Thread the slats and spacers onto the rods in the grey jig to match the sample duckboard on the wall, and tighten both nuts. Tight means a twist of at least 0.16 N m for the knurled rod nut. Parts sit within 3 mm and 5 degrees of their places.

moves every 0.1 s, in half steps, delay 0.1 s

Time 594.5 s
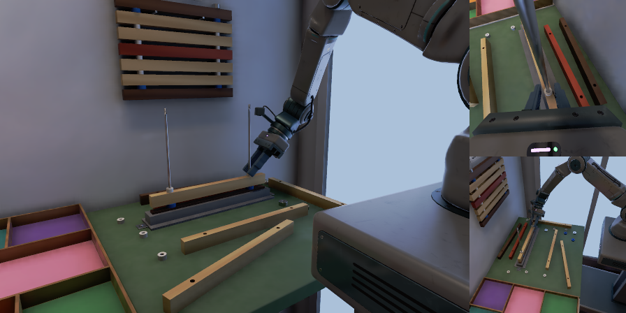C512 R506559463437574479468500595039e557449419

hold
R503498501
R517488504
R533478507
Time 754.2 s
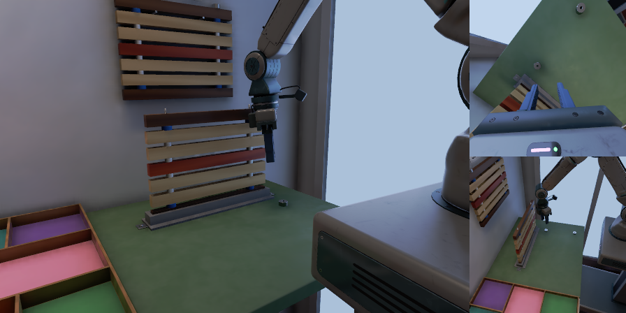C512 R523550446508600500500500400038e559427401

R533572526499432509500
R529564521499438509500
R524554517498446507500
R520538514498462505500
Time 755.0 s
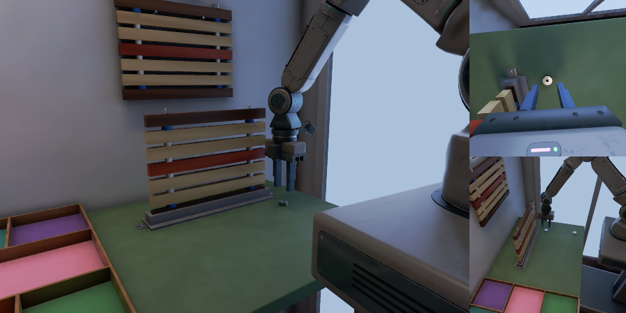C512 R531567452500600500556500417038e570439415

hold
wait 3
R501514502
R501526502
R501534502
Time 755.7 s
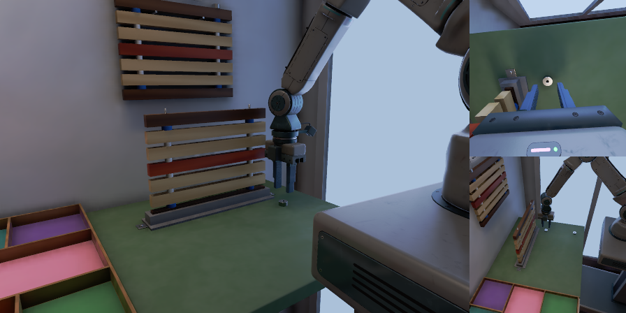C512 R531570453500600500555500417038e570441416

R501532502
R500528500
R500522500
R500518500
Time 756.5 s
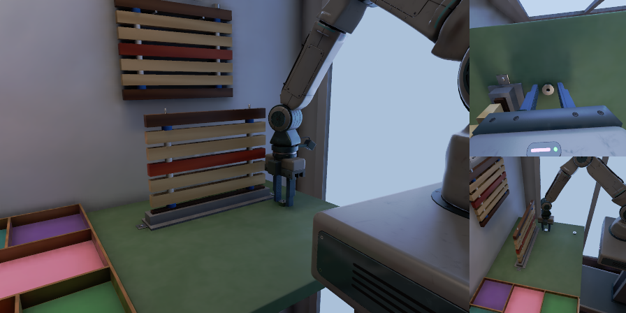C512 R531579453500600500555500417038e567446419

hold
R502500499
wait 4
R500500500500500500481
hold
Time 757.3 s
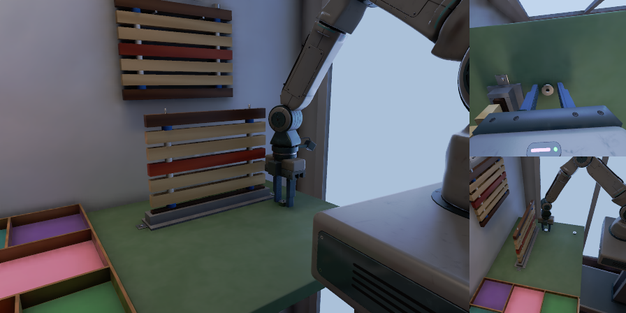C512 R532579453500600500555500417034e567446419

hold
hold
R500488500
R500468500
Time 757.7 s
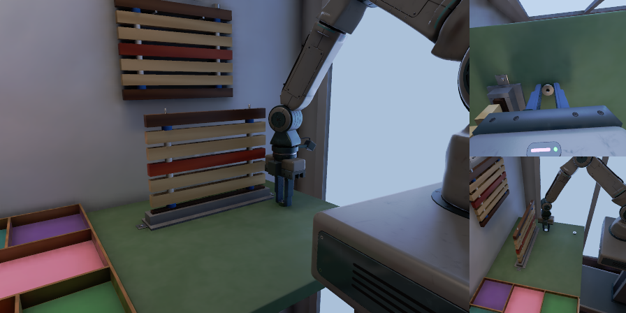C512 R532578453500600500555500417024e567445419

R497442499502492499500
R497418497500480500500
R494412496500472500500
R493420494500466500500
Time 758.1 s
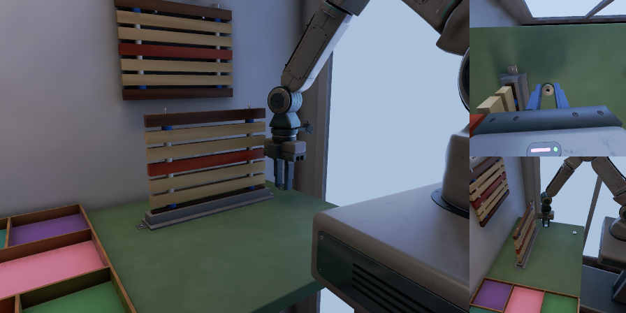C512 R531562452500600500566500424024e572436413

R490428491500464500500
R492428490500464500500
R493430492498462501500
R491432493498462501500
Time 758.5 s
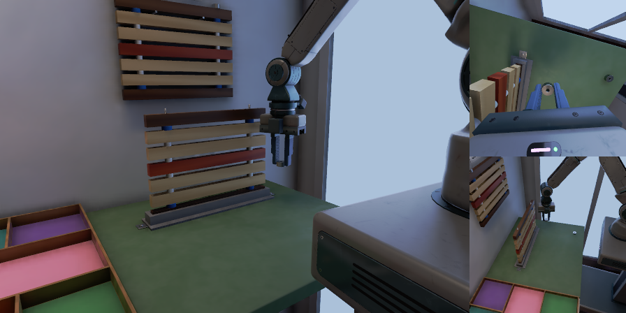C512 R529545450500600500586500449024e578428406

R488432496500464500500
R485432499500464500500
R482434505500464500500
R481438512500464500500
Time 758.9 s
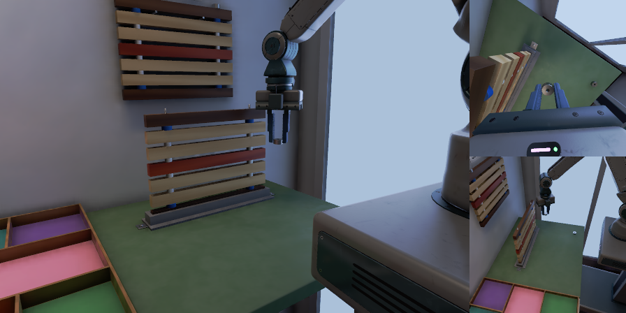C512 R526532450500600500596500471024e581424402

R477440518500462500500
R471444520500462500500
R468446523500464500500
R464450529500464500500
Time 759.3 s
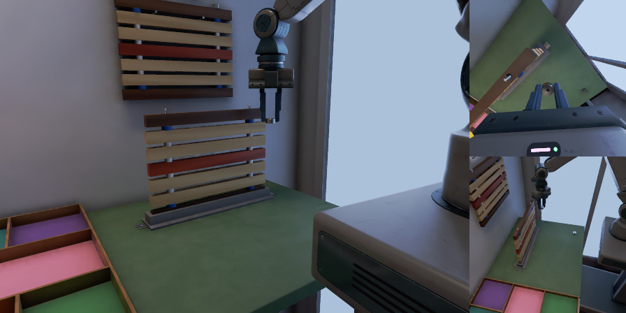C512 R520519454500600500600500499024e581424402

R462450534500464500500
R461450537500464500500
R464458533500466500500
R467472526500472500500
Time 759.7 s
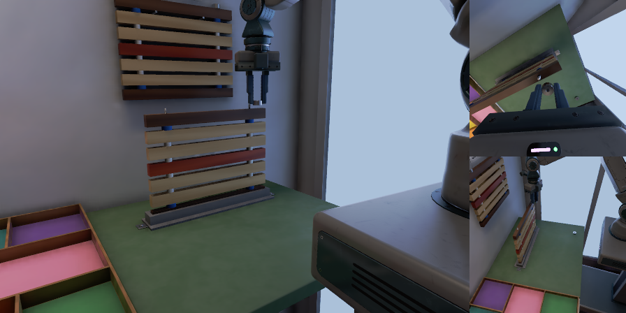C512 R512508462500600500597500526024e577429407

R477490518500480500500
R489510511500488500500
R498516505
hold
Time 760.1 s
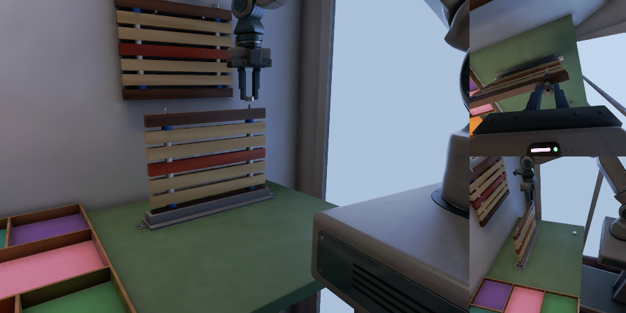C512 R509509465500600500593500536024e575432410

hold
hold
R499502498
R500504496
R500506496
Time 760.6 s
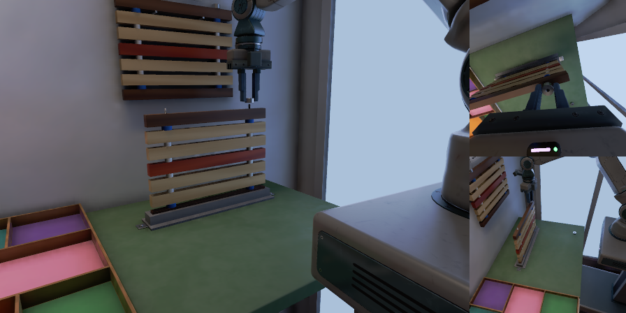C512 R508509464500600500594500535024e575432410

R502506499
R501510502
R500512500
R500514500
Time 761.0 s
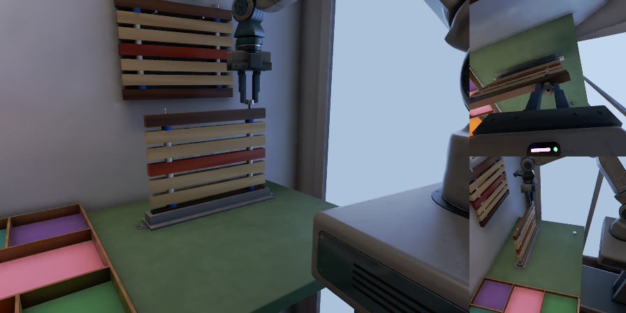C512 R509510464500600500594500535025e575432410

hold
hold
hold
hold
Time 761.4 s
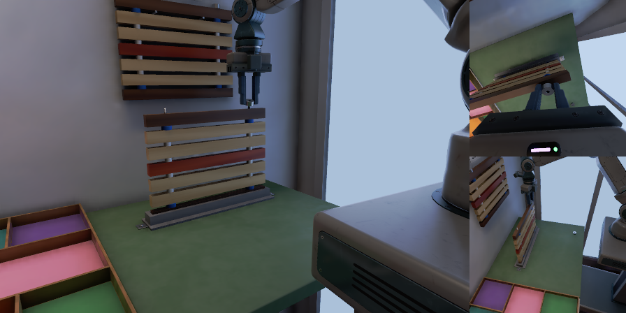C512 R509511464500600500594500535024e575432410

hold
hold
R500498500
R501490497
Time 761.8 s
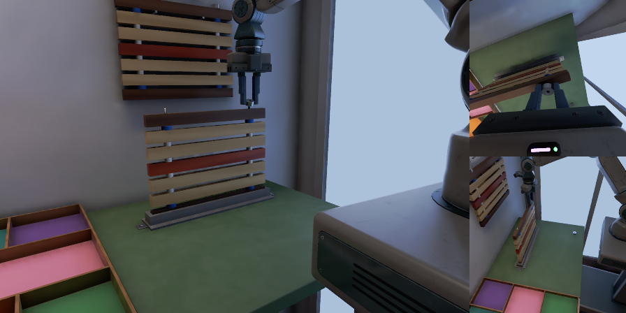C512 R509511464500600500594500535024e575432410

R502484495
R503482492
R507488484
R510494475
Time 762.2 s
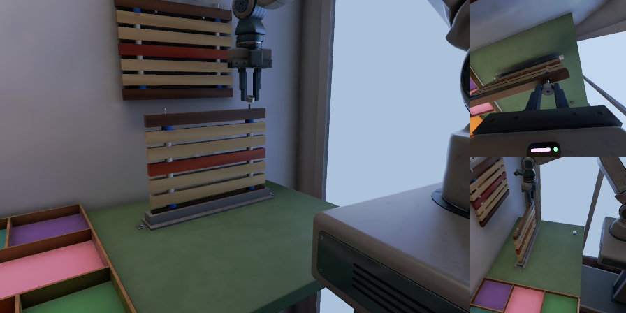C512 R510508461500600500594500535024e576430408

R510496475
R507498480
R505500490
hold
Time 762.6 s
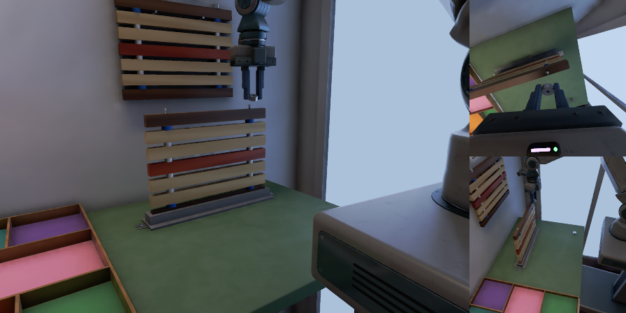C512 R511508458500600500594500535024e578427405

hold
hold
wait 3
R495500508
R492502518
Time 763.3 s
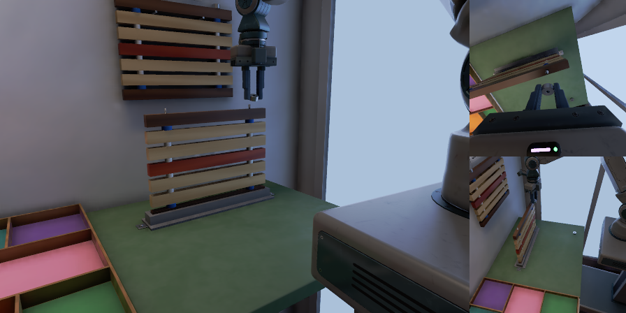C512 R511508458500600500594500535024e578427406

R492504523
R493504522
R496504517
R497506514
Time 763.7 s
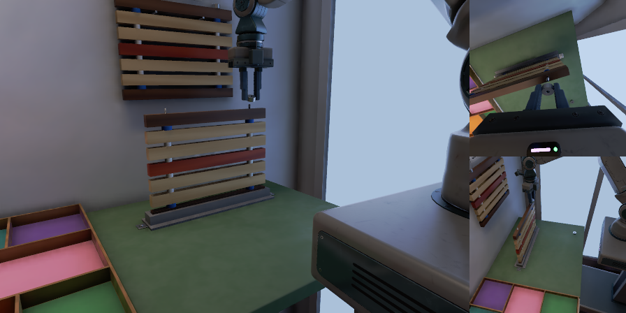C512 R509509463500600500594500535024e576430409

hold
hold
hold
hold
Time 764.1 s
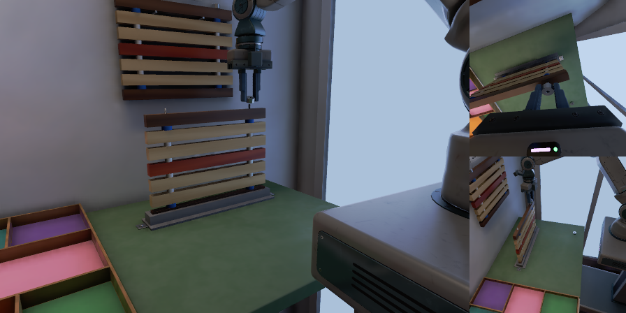C512 R509509464500600500594500535024e575431409

hold
R500502500
R500506500
R500508500e505506507
R498508501
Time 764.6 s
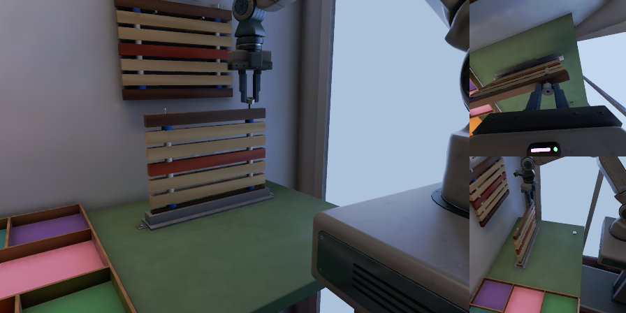C512 R509510464500600500594500535024e576432410

R500510500
R500510500
R502506499
hold
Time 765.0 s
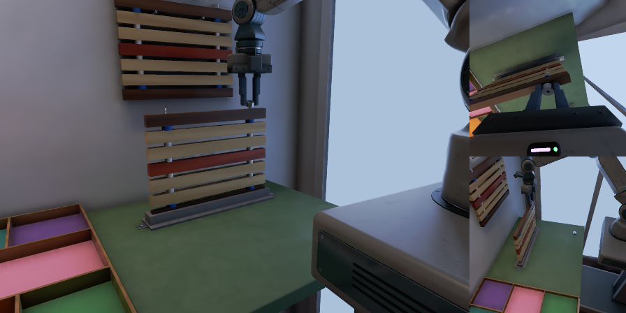C512 R509512464500600500594500535024e576432411

hold
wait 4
R500500500500498500490
R500500500500506500500
R500500500500544500500
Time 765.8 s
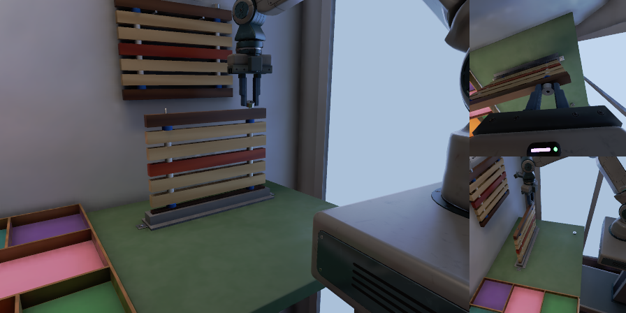C512 R509512464500600500594500534024e576432410

R501500502500586500500
R500500500500604500500
R500500500502606499500
R500500500501606497500
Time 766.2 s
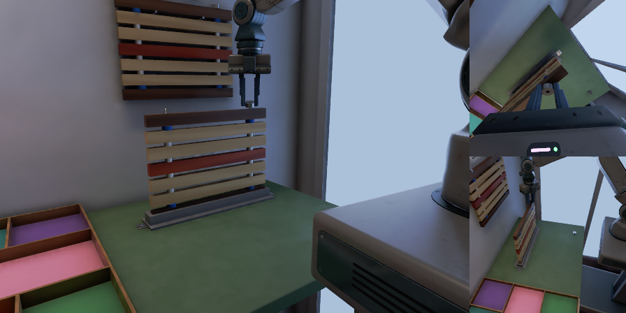C512 R509512464500600500593500464024e571429407

R500500500500606500500
R500500500500606500500
R500500500500606500500
R500500500500608500500
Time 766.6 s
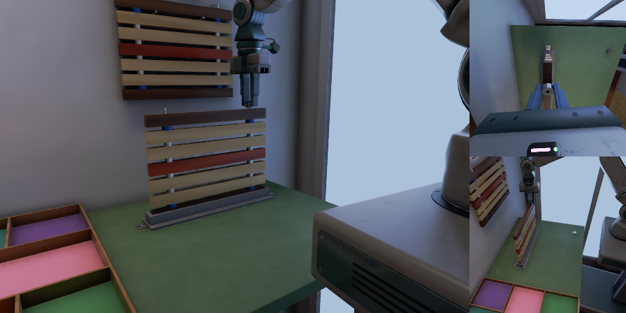C512 R509512464500600500548500412024e566426403

R500500500500608500500
R500500500500606500500
R500500500500606500500e483496489
R499500498500606500500
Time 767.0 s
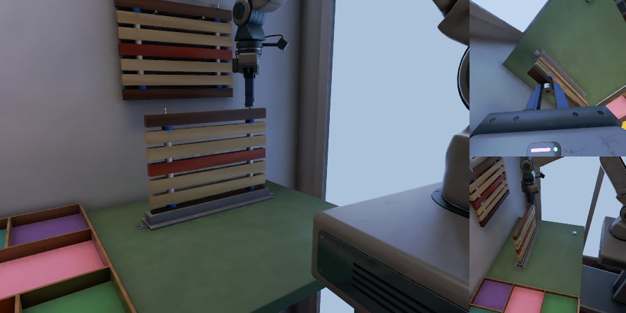C512 R509512464500600500460500408024e562425399

R499500498500608500500
R500500500500608500500
R500500500500606500500
R500500500500606500500
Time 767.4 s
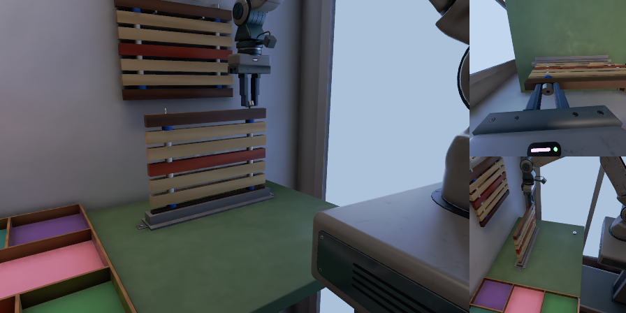C512 R508512464500600501406500465024e557424396

R500500500500606500500
R500500500500606500500
R502500499500608500500
R502500499500608500500
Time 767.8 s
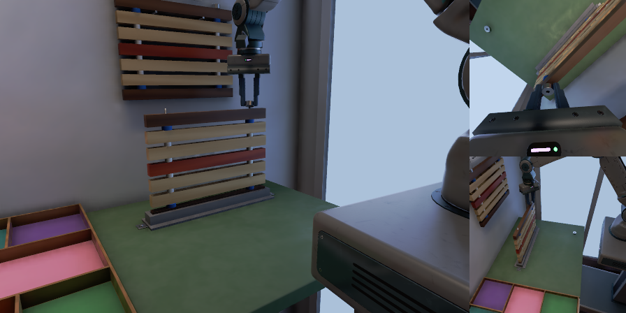C512 R508512464500600500406500534024e552423393

R500500500500606500500
R500500500500606500500
R500500500500606500500
R500500500500608500500
